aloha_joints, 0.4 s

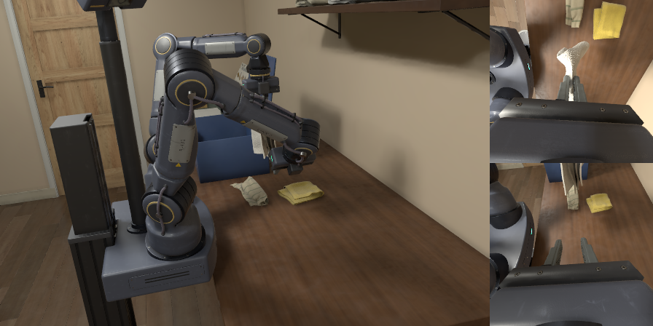R joints 28 13 25 114 30 61 -111, 383 -111 285, 0 79 -62, 100 1 0, 36. L joints 7 14 38 90 -25 90 124, 400 148 380, 0 0 -100, 100 0 0, 7. Torso joints 545. Base. Camera 52 -1200 711, 19 92 -33, 97 -23 -8
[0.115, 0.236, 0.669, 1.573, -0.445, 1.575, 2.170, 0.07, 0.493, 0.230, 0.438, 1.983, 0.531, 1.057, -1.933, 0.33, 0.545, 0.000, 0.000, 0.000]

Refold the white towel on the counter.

[0.115, 0.236, 0.668, 1.572, -0.445, 1.576, 2.172, 0.05, 0.477, 0.320, 0.526, 2.073, 0.782, 0.930, -2.069, 0.32, 0.545, 0.000, 0.000, 0.000]
